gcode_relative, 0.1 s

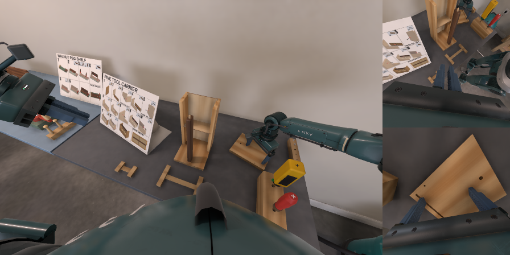R 516 -271 27, -1 2 -100, 88 47 0, 104. L 340 314 356, 28 -57 -77, -91 -42 -2, 9. Base. Head 6 46. Camera 108 9 589, 70 7 -72, 10 -100 0

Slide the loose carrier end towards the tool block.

T1 G91 G1 X-3.7 Y3.1 Z-0.1 A-0.5 B-0.3 C2.4 S104.7
T2 G91 G1 X0.0 Y0.0 Z0.0 A0.0 B0.0 C0.0 S9.5
